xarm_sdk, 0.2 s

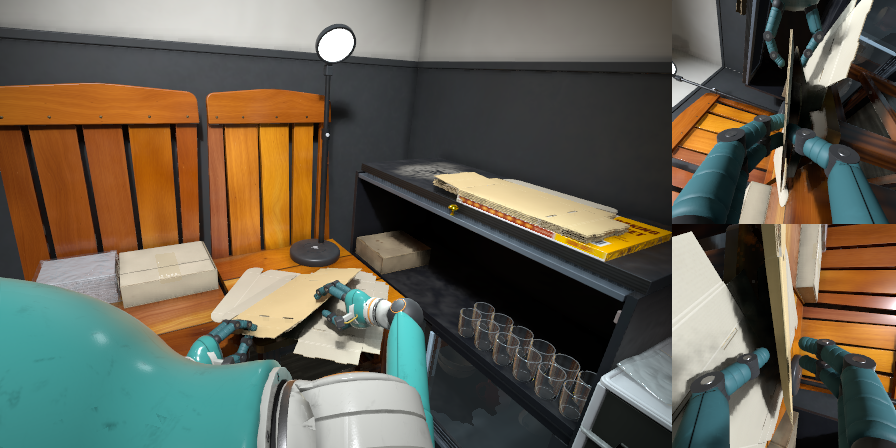R 733 -113 100, 51 79 -34, 16 30 94, 32, tips 0 -25 146, 12 24 147, -12 24 146. L 609 36 87, 92 -40 -1, -13 -28 -95, 0, tips 0 9 144, 12 -4 146, -12 -4 146. Base. Camera -41 -242 626, 92 13 -37, 17 -98 5
right.set_servo_cartesian([732.8, -112.8, 99.8, 109.9, 1.3, 147.6])
right.set_gripper_position(215)
right.move_thumb(0.0, -25.0, 145.5)
right.move_index(11.5, 23.8, 146.5)
right.move_middle(-11.5, 24.1, 146.5)
left.set_servo_cartesian([608.7, 35.8, 87.0, -90.3, -17.9, -113.4])
left.set_gripper_position(0)
left.move_thumb(0.0, 8.8, 144.4)
left.move_index(11.5, -4.0, 146.0)
left.move_middle(-11.5, -3.8, 146.1)
base.move(0.0, 0.0, 0.0)

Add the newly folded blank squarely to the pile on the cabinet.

right.set_servo_cartesian([739.6, -102.5, 95.6, 109.9, 1.4, 147.5])
right.set_gripper_position(154)
right.move_thumb(0.0, -20.0, 145.5)
right.move_index(11.5, 18.8, 146.5)
right.move_middle(-11.5, 19.1, 146.5)
left.set_servo_cartesian([608.7, 35.7, 87.2, -90.4, -17.9, -113.4])
left.move_thumb(0.0, -11.1, 133.5)
left.move_index(11.5, 10.5, 138.3)
left.move_middle(-11.5, 13.5, 136.9)
